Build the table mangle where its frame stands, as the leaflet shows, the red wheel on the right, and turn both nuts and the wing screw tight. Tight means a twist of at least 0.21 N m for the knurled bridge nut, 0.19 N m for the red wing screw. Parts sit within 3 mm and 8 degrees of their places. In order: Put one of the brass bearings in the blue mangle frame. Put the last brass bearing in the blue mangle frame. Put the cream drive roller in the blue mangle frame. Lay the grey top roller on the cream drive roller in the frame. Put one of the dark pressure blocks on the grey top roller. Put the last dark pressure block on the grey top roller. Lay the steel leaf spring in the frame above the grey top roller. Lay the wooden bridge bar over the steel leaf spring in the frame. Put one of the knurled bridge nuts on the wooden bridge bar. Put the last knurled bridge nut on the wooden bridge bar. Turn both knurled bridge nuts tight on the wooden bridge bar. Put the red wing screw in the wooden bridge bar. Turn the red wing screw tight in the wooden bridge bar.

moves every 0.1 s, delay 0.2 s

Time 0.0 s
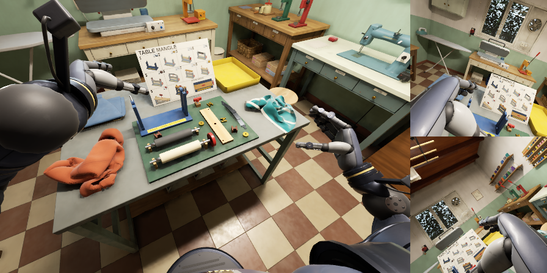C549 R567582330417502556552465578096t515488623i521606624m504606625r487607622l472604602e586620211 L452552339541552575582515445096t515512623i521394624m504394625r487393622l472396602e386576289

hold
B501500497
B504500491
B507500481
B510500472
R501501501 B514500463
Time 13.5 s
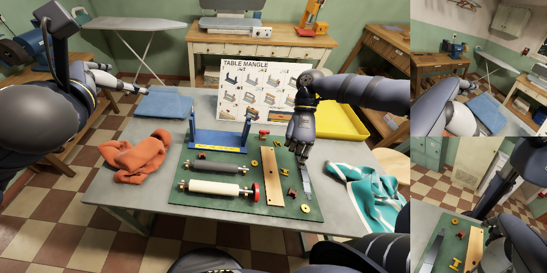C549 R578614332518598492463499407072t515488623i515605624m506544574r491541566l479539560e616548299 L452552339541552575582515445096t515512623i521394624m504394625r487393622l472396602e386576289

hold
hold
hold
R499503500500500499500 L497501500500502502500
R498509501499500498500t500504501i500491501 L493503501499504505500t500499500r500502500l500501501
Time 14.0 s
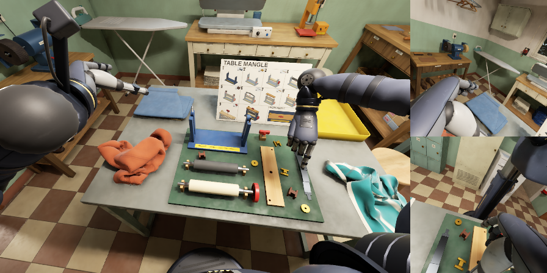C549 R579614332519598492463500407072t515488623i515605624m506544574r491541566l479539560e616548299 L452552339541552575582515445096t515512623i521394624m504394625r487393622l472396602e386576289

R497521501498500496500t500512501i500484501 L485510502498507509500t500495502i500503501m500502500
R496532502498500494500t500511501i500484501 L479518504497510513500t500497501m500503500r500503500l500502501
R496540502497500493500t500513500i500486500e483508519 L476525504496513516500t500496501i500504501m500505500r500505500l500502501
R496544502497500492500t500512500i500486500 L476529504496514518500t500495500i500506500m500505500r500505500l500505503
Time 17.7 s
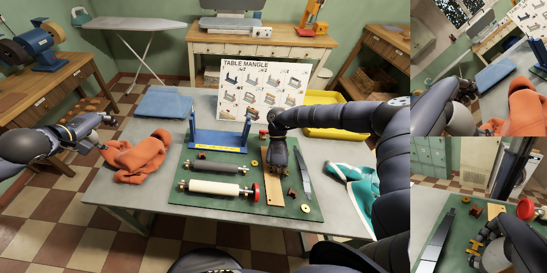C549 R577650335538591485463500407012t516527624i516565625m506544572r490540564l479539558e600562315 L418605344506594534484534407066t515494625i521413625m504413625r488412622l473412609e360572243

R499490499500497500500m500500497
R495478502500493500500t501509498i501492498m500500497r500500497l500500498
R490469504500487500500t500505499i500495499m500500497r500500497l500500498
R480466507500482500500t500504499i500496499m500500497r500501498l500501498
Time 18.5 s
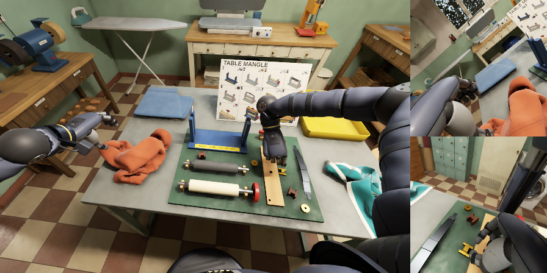C549 R567633339540592498493501400004t516533623i516560624m506544566r490541559l479540553e593553320 L418605344506594534484534407066t515494625i521413625m504413625r488412622l473412609e360572243

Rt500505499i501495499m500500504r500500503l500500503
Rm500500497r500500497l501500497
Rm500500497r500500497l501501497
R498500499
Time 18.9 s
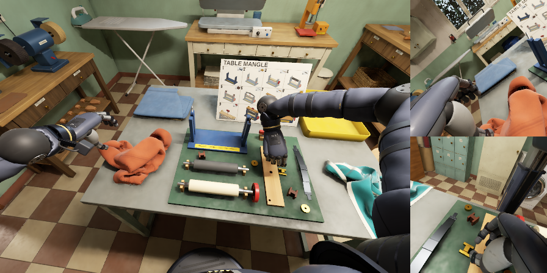C549 R570636337540592495485501401000t515535623i516558624m507544572r490541564l479540558e597555317 L418604344505594534484534407066t515494625i521413625m504413625r488412622l473412609e359572243

R502502498500501500500t500498501i499502501m500500501r500500501l500500501
R505504497500502500500t499490502i498510502m500500502r500500502l500499503
R506508496500503500500t499483502i498517502l500499504
R506512496499504500500t499491501i499509501m500500502r500500502l500499502
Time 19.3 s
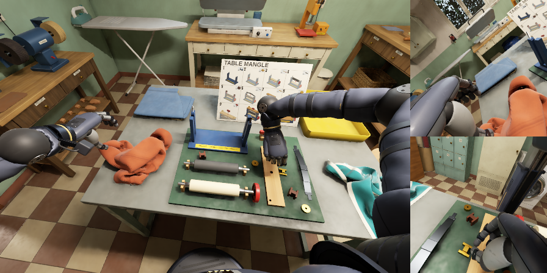C549 R572637337540592494483501401000t516538623i516556624m507544570r490540562l479540556e599556316 L418605344506594534484534407066t515494625i521413625m504413625r488412622l473412609e360572243

R505514496499504499500t500488500i500512500m500500502r500500502l500500502
R504514496500504499500
R504511497500503500500i500506500m499500502r500500502
R503507499500502500500
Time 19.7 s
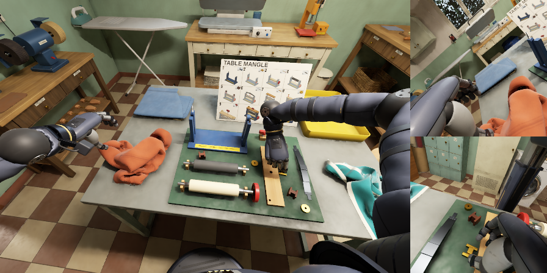C549 R574643335540591491477500403022t515521624i515573625m507544573r491540565l479539559e600559315 L418605344506594534485534407066t515494625i521413625m504413625r488412622l473412609e360572243

R500503500
R499501500m500500501
hold
hold
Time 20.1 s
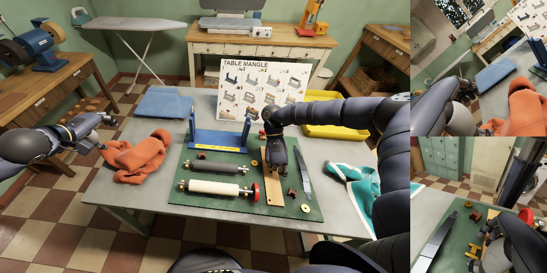C549 R575645334540591490475500403025t515519624i515575625m506543574r491540566l479539560e600560315 L418605344506594534484534407066t515494625i521413625m504413625r488412622l473412609e360572243

R501503499500500501500
R502505499
R502509500
R501511500
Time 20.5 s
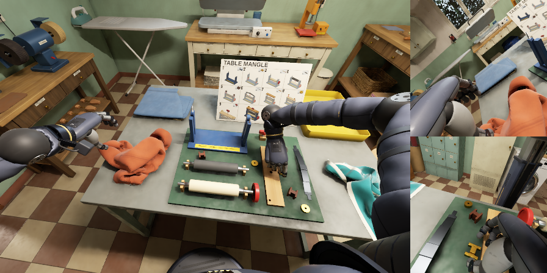C549 R575646334539591490475500403026t515519624i515575625m506543574r491540566l479539560e600560315 L418605344506594534484534407066t515494625i521413625m504413625r488412622l473412609e360572243

R500510500
R500507500
R500504500
hold
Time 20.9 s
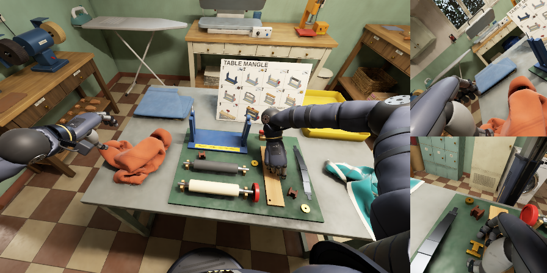C549 R575650334540591490475500403025t515519624i515575625m506543574r491540566l479539560e599562316 L418605344506594534484534407066t515494625i521413625m504413625r488412622l473412609e360572243

hold
Rt499503501i499496500
Rt500511500i500488500
R501502500
R501502500500500501500t499510500i500491500
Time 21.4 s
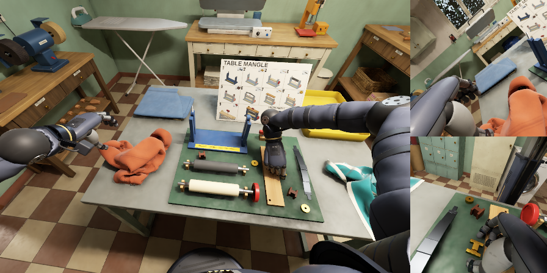C549 R575650335540591490475500403025t516519624i515574626m506543574r491540566l479539560e599562316 L418605344506594534485534407066t515494625i521413625m504413625r488412622l473412609e360572243

Rt500504499i501492498m500500499r499500499l500500499
Rt500507498i501488497m500500497r499500497l500500498
Rt501510497i502486496l501500497
R501501500i501488497m500500497r500500497
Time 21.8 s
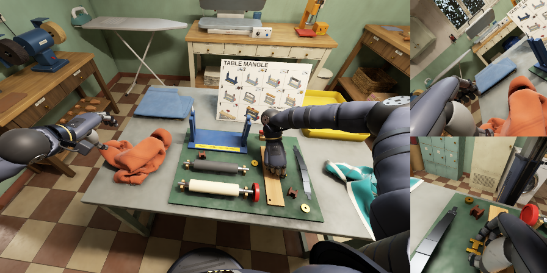C549 R575650334539592490475500403012t516529624i516567626m506543573r490540565l479539559e599562316 L418605344506594534484534407066t515494625i521413625m504413625r488412622l473412609e360572243

R501497500500499500500m500500497r500500497l501501497
R500490501500497500500t500509498m500500497
R495477503500492500500t500507498i501493498m500500497r500500497l500500498
R488467504500487500500t500504499i500496499m500500497r500501497l500500498e495480505
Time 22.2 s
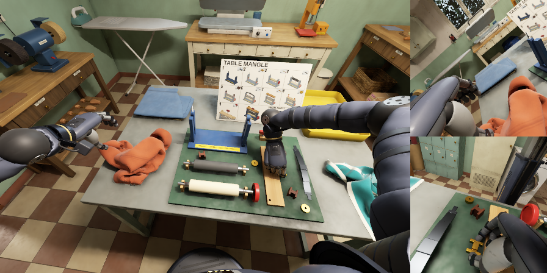C549 R575648334539592491478500403011t516528624i515566625m506544569r490540561l479540556e599561315 L418605344506594534484534407066t515494625i521413625m504413625r488412622l473412609e360572242

R477464508500482500500m500500497
R468465513500479499500t501506499i501494499m500501498l500501498
R461471518500478499500t500507498i501492498m500501498r500501499
R458477519500478500500t500508498i501491498m500501498r500501498
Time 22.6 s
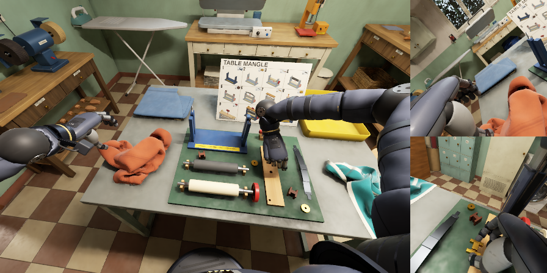C549 R566633339540592501503500400012t515528624i515566625m506544566r490541559l479540553e594553320 L418604344506594534484534407066t515494625i521413625m504413625r488412622l473412609e360572243

R455481520500477500500t500509498i501490498m500501498l500501499
R454483520500477499500t501511497i502489497r500501498l500501499
R454484520500477500500m500500499l500501499e453489513
R454484521500477500500m500500499r500501499e450482509
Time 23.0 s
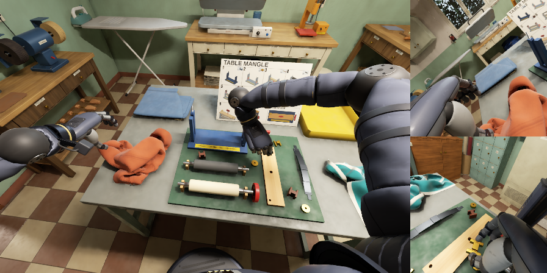C549 R549625347538592513533500406012t515528624i515566625m506545564r490542557l478541552e575549327 L418604344505594534484534407066t515494625i521413625m504413625r488412622l473412609e360572243

R454484521500477500500t501512497e450484506
R454485521500478500500e455489502
R455485521501478500500
R455486521501477500500
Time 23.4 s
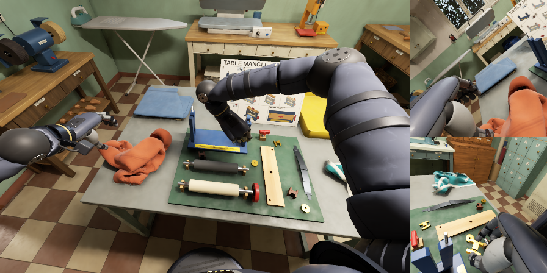C549 R526618358530592526567499426012t515528624i516566625m506545563r490543556l478542551e554543330 L418605344506594534485534407066t515494625i521413625m504413625r488412622l473412609e360572243

R454486521500477501500
R454487521500477501500
R455488521501477500500e466502494
R456489521501478500500e471511495
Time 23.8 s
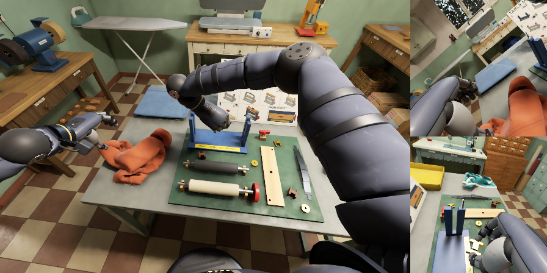C549 R508612367520592534586500449012t515529624i516566625m506545563r490543556l478542551e537541329 L418605344505594534484534407066t515494625i521413625m504413625r488412622l473412609e360572243

R462494519501481500500e477517496
R470498515501484501500e483518498
R480501510501489501500e490512498
R490502506501493500500e495507499
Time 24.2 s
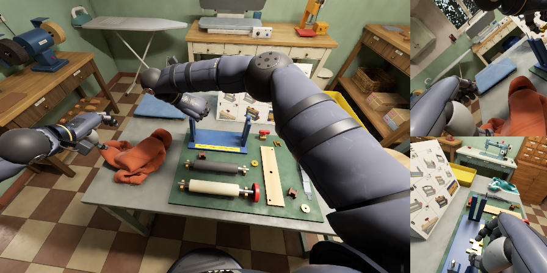C549 R489608376510592539597499478012t515528624i516566625m506545563r490543556l478542551e526548327 L418605344506594534485534407066t515494625i521413625m504413625r488412622l473412609e360572243

R496501503t502511497e497505500
hold
hold
hold
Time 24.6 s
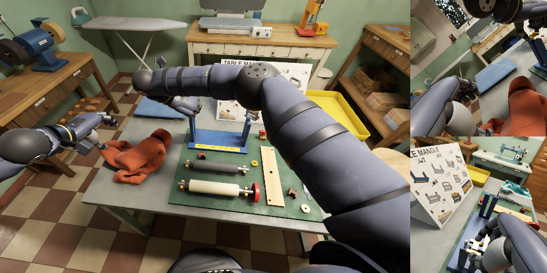C549 R484609379506592540599499486012t515528624i516566625m506545563r490543556l478542551e524550326 L418605344506594534484534407066t515494625i521413625m504413625r488412622l473412609e360572243

hold
R500500499500501501500t502513497i501488497
R500501499t502514496i501487496
R500503500500502500500e499508500
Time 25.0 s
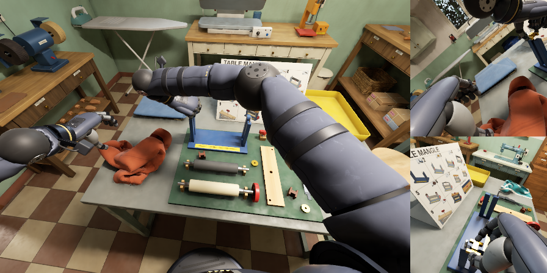C549 R484609378506592540599500486012t516528624i515566625m506545563r490543556l478542551e524550327 L418605344506594534484534407066t515494625i521413625m504413625r488412622l473412609e360572243

R499506500500502500500i502486496e499514500
R499510500
R500511500t501514496
R500511499503500500500e501510500
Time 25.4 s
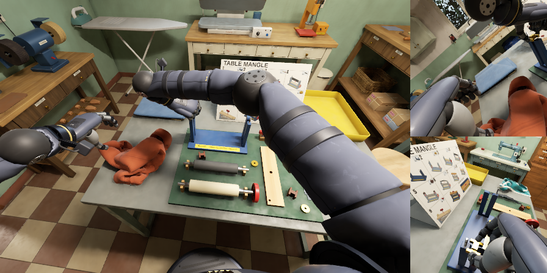C549 R484612379506592540599500484012t516529624i515566625m506545563r490543556l478542551e523554326 L418605344506594534485534407066t515494625i521413625m504413625r488412622l473412609e360572243

R500511498506500499500e502515501
R501511498511500498500e504517501
R500510497515500498500e504517501
R500509497518500498500e502518500
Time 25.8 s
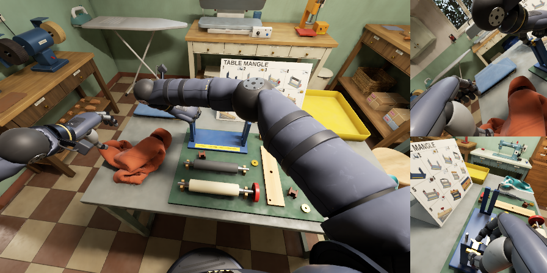C549 R484616378508587548599500484012t516529624i515566625m506545563r490543556l478542551e524560327 L418604344506594534484534407066t515494625i521413625m504413625r488412622l473412609e360572243

R500511497518500497500e500519498
R500518498513500498500e498521496
R500529499508500499500e497528494
R500535500e494527493
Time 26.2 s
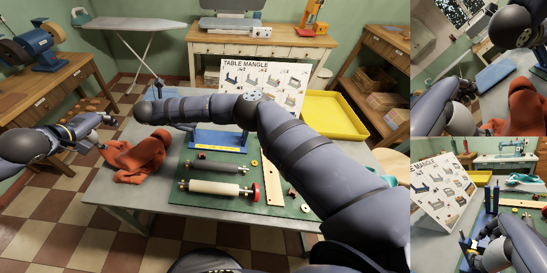C549 R484623378511572569599501484012t516529624i515566625m506545562r490543556l478542551e525568326 L418605344506594534485534407066t515494625i521413625m504413625r488412622l473412609e360572243

R500538500e493525491
R500536499e491521491
R500532499e493521490
R500522500e496517492
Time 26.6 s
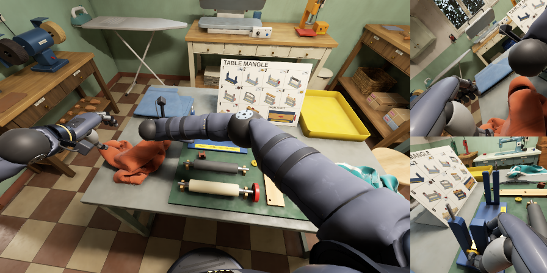C549 R484637378511571570599501484012t516529624i515566625m506545562r490543556l478542551e522579322 L418605344506594534484534407066t515494625i521413625m504413625r488412622l473412609e360572243

R500511500t501511497i502490497e498510495
R500503499t500504499i500496499
Rt500499500i500501500
Rt500498500i500502500
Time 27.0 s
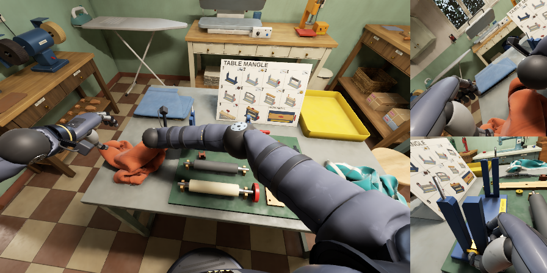C549 R484643378511571570599501484012t516528624i515566625m506545563r490543556l478542551e521584320 L418605344506594534484534407066t515494625i521413625m504413625r488412622l473412609e360572243

Rt499497500i500503500
hold
hold
Rt500498500i500501500m500499505r500499504l500500502
Rt500496500i500504500m500499506l501498505
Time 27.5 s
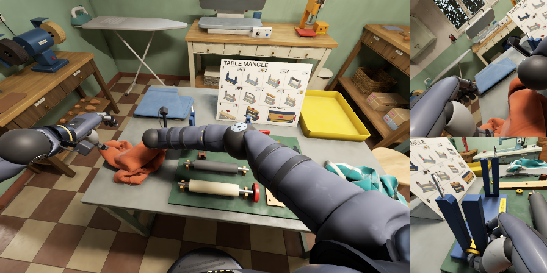C549 R484644378511571570599501484017t515525624i515569625m506545563r490543556l478542551e521584320 L418605344506594534484534407066t515494625i521413625m504413625r488412622l473412609e360572243

R500499497t500496500m500500506r500497504l500499503
R500498494m500500503r500499505l501498505
R500498496m500500506r500499505l500499504
Rm500499505l501499503
